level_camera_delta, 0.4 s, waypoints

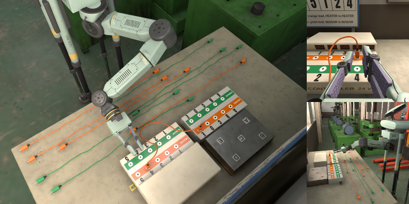R -56 894 328, 59 20 -79, -80 0 -60, 21. Base. Camera 1009, 1 86 52, 100 -1 0

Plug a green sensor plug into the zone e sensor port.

R503466543472535512500
